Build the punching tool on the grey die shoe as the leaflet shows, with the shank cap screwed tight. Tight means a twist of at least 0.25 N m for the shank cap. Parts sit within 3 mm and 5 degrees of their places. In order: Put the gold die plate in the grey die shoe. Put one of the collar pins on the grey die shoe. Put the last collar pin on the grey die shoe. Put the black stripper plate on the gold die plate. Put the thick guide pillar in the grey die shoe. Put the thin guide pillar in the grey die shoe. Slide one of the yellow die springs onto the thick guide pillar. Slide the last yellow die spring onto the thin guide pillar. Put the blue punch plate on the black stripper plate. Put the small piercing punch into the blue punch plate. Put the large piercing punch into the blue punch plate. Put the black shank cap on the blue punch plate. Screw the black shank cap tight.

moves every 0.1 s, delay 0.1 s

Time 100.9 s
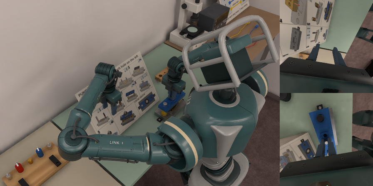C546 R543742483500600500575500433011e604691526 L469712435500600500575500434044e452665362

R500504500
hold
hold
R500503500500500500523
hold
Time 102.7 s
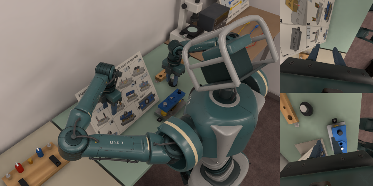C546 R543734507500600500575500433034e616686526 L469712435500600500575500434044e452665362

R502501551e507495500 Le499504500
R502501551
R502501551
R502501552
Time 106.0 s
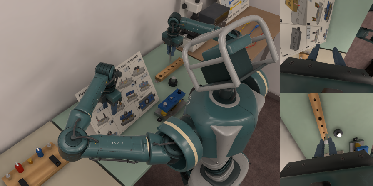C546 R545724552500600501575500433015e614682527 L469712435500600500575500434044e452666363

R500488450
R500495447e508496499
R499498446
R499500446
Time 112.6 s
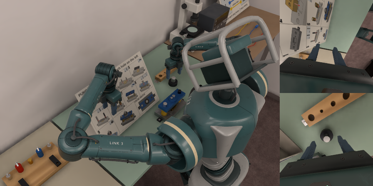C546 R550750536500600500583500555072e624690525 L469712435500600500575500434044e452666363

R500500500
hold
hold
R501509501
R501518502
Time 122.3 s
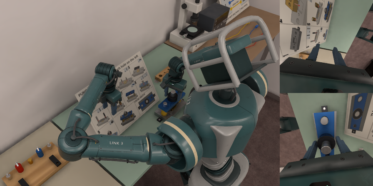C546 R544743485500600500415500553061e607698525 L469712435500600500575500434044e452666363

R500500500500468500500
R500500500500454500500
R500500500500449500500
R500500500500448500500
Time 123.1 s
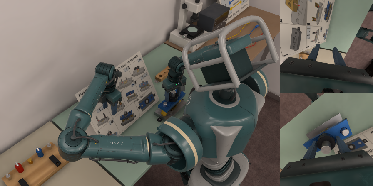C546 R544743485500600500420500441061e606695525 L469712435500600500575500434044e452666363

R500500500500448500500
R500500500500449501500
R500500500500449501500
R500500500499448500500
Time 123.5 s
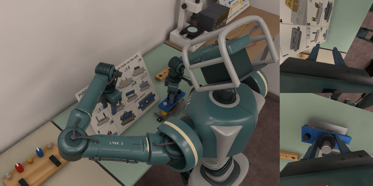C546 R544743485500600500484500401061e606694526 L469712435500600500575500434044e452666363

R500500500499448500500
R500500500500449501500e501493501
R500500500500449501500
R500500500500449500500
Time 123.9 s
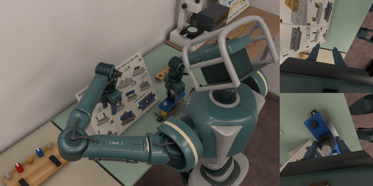C546 R544743485500600500559500419061e607692526 L469712435500600500575500434044e452666363

R500501500500449500500
R500500500500449500500
R500500500500449500500
R499500500500448500500
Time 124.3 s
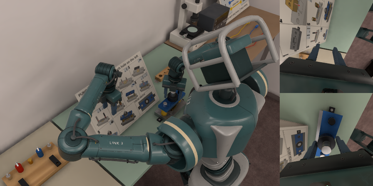C546 R544743485500600500599500483061e606691526 L469712435500600500575500434044e452666363

R499500500499448501500
R500500500499449501500
R501500500500449500500e501496501
R500500500500460500500
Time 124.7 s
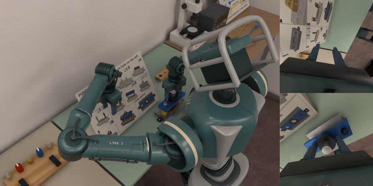C546 R544743485500600500582500558061e606691526 L469712435500600500575500434044e452666363

R500500500500481500500
hold
hold
hold
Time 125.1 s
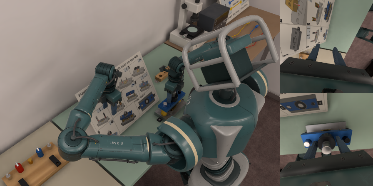C546 R544743485500600500556500583061e606690526 L469712435500600500575500434044e452666363

R500500500500500500460
R500500500500500500460
R500500500500500500460
R500500500500500500490
R500500500500512500490
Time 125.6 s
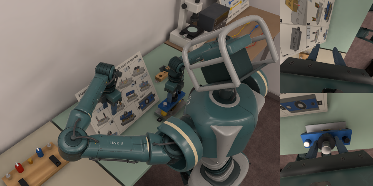C546 R544743485500600500556500583053e606690526 L469712435500600500575500434044e452666363

R500500500500533500490
R500500500500547500500
R500500500500551499500e499500500
R500500500500552499500
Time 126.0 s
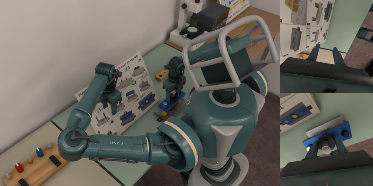C546 R544743485500600500585500553053e606691526 L469712435500600500575500434044e452666363

R500500500500552499500
R500500500500551499500
R500500500501552499500
R500500500501551499500
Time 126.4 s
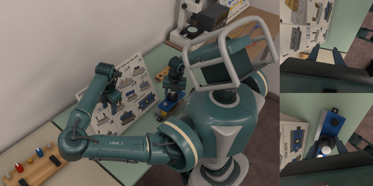C546 R544743485500600500598500478053e607692526 L469712435500600500575500434044e452666363

R500500500500551499500
R500500500500552499500e500501500
R500500500500552500500
R500500500500552500500
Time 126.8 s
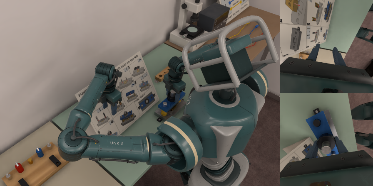C546 R544743485500600500554500416053e606693526 L469712435500600500575500434044e452666363

R500500500500552500500
R500500500500552500500
R500500500500552500500e500500500
R500500500500552500500
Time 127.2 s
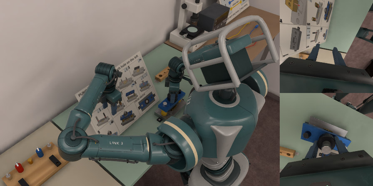C546 R544743485500600501478501402053e606695526 L469712435500600500575500434044e452666363

R500499500499551500500
R500499500499551500500
R500500500500552500500
R500500500500552500500
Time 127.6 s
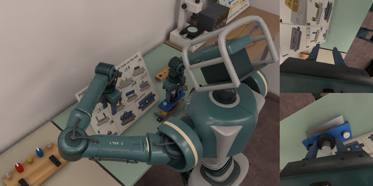C546 R544743485500600501416501446053e606696525 L469712435500600500575500434044e452666363

R500499500499551500500e502501500
R500499500499552500500
R500499500500552500500
R500499500500539500500
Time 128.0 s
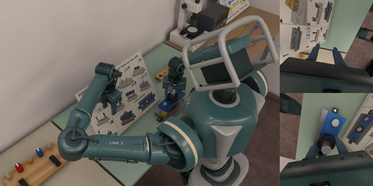C546 R544743485500600500402500522053e606697525 L469712435500600500575500434044e452666363

R500499500500519500500
hold
R500499500500501500500
hold
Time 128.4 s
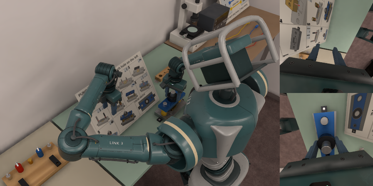C546 R544743485500600500416500555053e606698525 L469712435500600500575500434044e452666363

hold
R500499500500500500510
R500499500500500500508
hold
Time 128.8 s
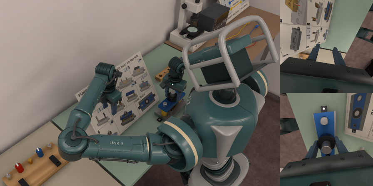C546 R544743485500600500417500555054e606698525 L469712435500600500575500434044e452666363

hold
R500500500500488500500
R500500500499467500500
R500500500499453500500
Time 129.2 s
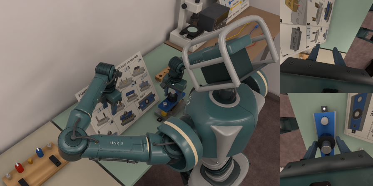C546 R544743485500600500413500549061e606698525 L469712435500600500575500434044e452666363

R500500500500449500500e499495501
R500500500500448500500
R500500500500449501500
R500500500500448501500
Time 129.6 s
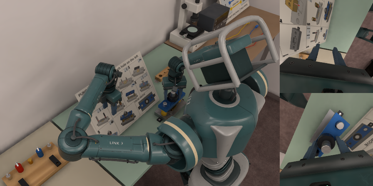C546 R544743485501600500403501477061e606696525 L469712435500600500575500434044e452666363

R500500500500449500500
R500500500500449500500e500495501
R500500500500448501500
R500500500499448501500
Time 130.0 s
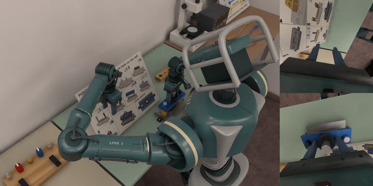C546 R544743485500600500447501415061e606695525 L469712435500600500575500434044e452666363

R500500500499449500500
R500500500500449500500
R500500500500448500500
R500500500500449501500e501494501
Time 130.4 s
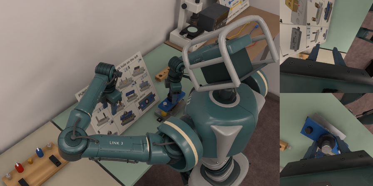C546 R544743485500600500523500403061e606694526 L469712435500600500575500434044e452666363

R500500500500448501500
R500500500500448500500
R500500500500449500500
R500500500500449500500
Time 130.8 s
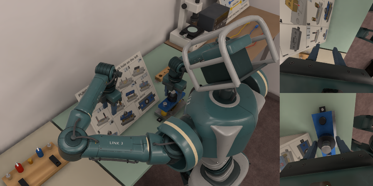C546 R544743485500600500585500447061e606692526 L469712435500600500575500434044e452666363

R500500500499448500500
R500500500499448500500
R500500500500448501500
R500500500500449501500e501494501
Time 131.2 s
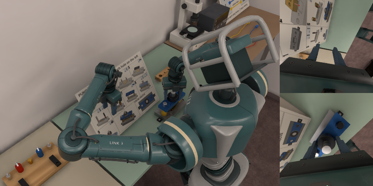C546 R544743485501600500597499523061e606691526 L469712435500600500575500434044e452666363

R500500500500449500500
R500500500500460500500
R500500500500481500500
R500500500500495500500
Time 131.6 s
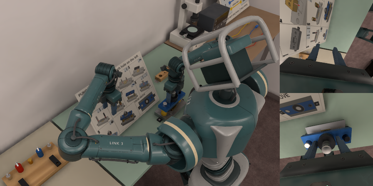C546 R544743485500600500559500581061e606690526 L469712435500600500575500434044e452666363

hold
hold
R500500500500501500460
R500500500500501500460
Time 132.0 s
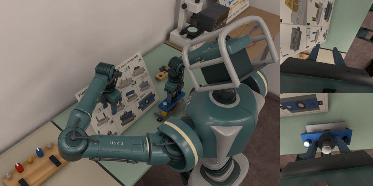C546 R544743485500600500555500583061e606690526 L469712435500600500575500434044e452666363

R500500500500500500460
R500500500500500500490
R500500500500512500490
R500500500500532500490
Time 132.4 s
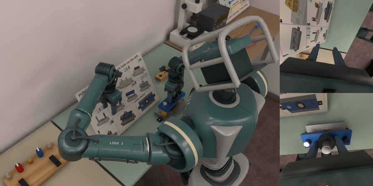C546 R544743485500600500557500582053e606690526 L469712435500600500575500434044e452666363

R500500500500546500500
R500500500500552499500
R500500500500552499500
R500500500500551499500e500501500
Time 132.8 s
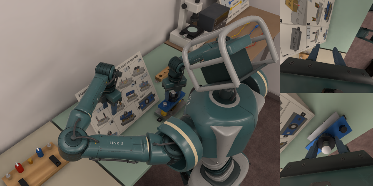C546 R544743485500600500596500526053e606691526 L469712435500600500575500434044e452666363

R500500500500551500500
R500500500500552500500
R500500500500552499500
R500500500500551499500
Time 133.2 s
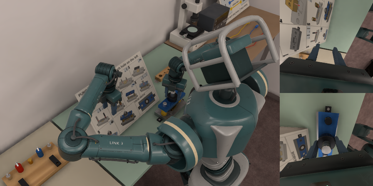C546 R544743485500600500587500451053e607692526 L469712435500600500575500434044e452666363

R500500500500552499500e499500500
R500500500500551499500
R500500500500551500500
R500500500501552500500
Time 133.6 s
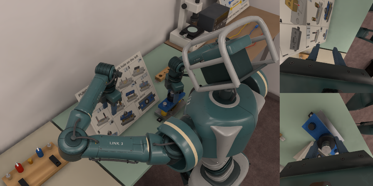C546 R544743485500600500527500404053e606693526 L469712435500600500575500434044e452667363

R500499500500552500500
R500499500500551499500
R500499500500552499500e499499500
R500499500500551500500
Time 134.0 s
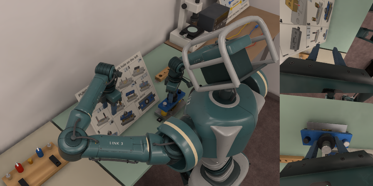C546 R544743485501600500451501413053e606695526 L469712435500600500575500434044e452667363

R500499500500552500500
R500499500500552500500
R500499500500552500500
R500499500500551500500
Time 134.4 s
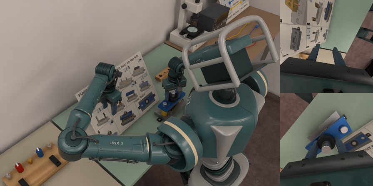C546 R544743485501600501404501473053e606696525 L469712435500600500575500434044e452666363

R500499500500551500500
R500499500500552500500
R500499500499540500500e501499500
R500499500499520500500
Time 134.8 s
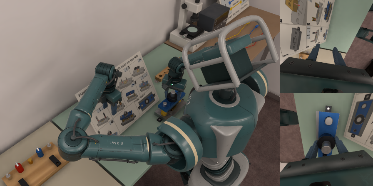C546 R544743485500600501411500546053e606698525 L469712435500600500575500434044e452666363

hold
hold
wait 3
R501498500
hold
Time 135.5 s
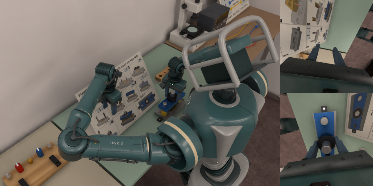C546 R544743485501600500416500555053e606697525 L469712435500600500575500434044e452666363

hold
hold
R500498500500500500510
R500498500500500500508
hold
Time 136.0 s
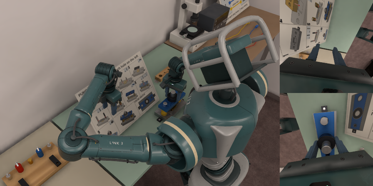C546 R544743485500600500416500555056e606697525 L469712435500600500575500434044e452666363

hold
R500500500500488500500
R500500500500466500500
R500500500500450501500
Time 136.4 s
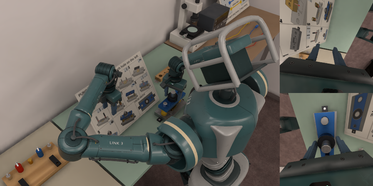C546 R544743485500600500413500549061e606697525 L469712435500600500575500434044e452666363

R500501500499446501500
R500501500500446500500
R500500500500446500500
R500499500500446500500
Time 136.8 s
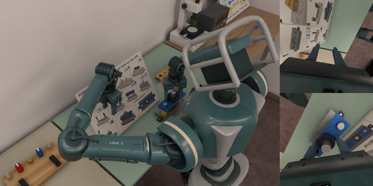C546 R544743485500600500404500473061e606696525 L469712435500600500575500434044e452666363

R500500500500445501500e501494501
R500500499499446501500
R500500500499446500500
R500500500500446500500
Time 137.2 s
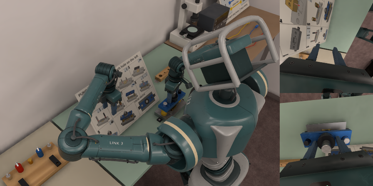C546 R544743485500600500455500411061e606694526 L469712435500600500575500434044e452666363

R500500500500445501500
R500500500500445501500
R500500500500446500500
R500500500500446500500e500495501
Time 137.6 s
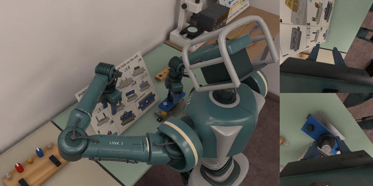C546 R544743485500600500535500406061e606693526 L469712435500600500575500434044e452666363

R500500500500445500500
R500500500499445500500
R500500500499445500500
R500500501500446501500
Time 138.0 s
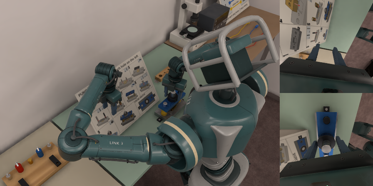C546 R544743485501600500593499463061e606692526 L469712435500600500575500434044e452666363

R500500500500445501500
R500500500500446500500e500495501
R500500500500446500500
R500499500499446500500
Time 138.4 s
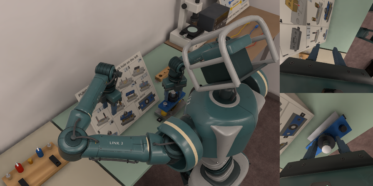C546 R544743485500600500590500544061e606691526 L469712435500600500575500434044e452666363

R500500500499445500500
R500500500500458501500
R500500500500480500500
hold
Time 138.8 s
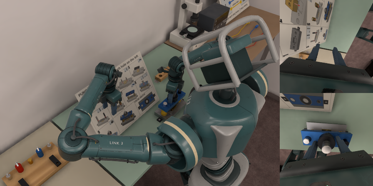C546 R544743485500600500536500593061e606690526 L469712435500600500575500434044e452666363

hold
hold
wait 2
R500501500
hold
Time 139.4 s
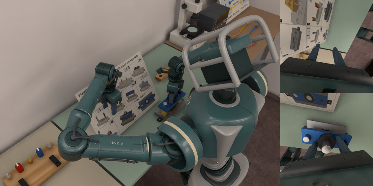C546 R544743485501600500532500595061e606690526 L469712435500600500575500434044e452666363

hold
hold
R500500500500500500460
R500500500500500500460
R500500500500500500460
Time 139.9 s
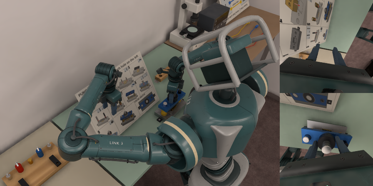C546 R544743485501600500532500595054e606690526 L469712435500600500575500434044e452666363

R500500500500500500490
R500500500500512500490
R500500500500533500490
R500500500501546500500e499498500
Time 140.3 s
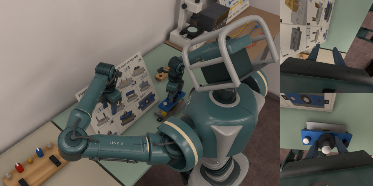C546 R544743485501600500545500589053e606690526 L469712435500600500575500434044e452666363

R500500500501550500500
R500500500501551499500
R500500500500552499500
R500500500501552499500
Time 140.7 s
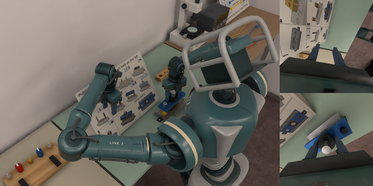C546 R544743485500600500594500534053e607691526 L469712435500600500575500434044e452666363

R500500500501552499500
R500500500500552499500
R500500500500551499500
R500500500500552499500e499499500
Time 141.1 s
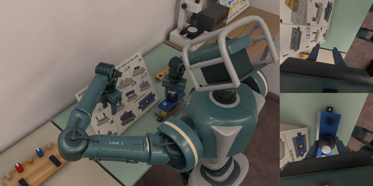C546 R544743485500600500590500457053e607692526 L469712435500600500575500434044e452666363

R500500500500552499500
R500500500500552500500
R500500500500551500500
R500499500500551500500
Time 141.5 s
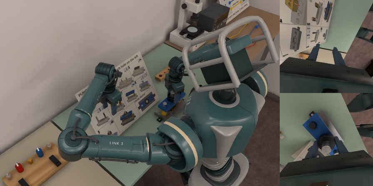C546 R544743485500600500533500406053e607693526 L469712435500600500575500434044e452666363

R500499500500552499500
R500499500500551500500
R500499500500551500500
R500499500500552500500e501500500
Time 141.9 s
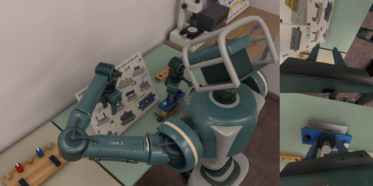C546 R544743485500600501457501410053e606695526 L469712435500600500575500434044e452666363

R500499500500551500500
R500499500500551500500
R500499500500552500500
R500499501500553500500
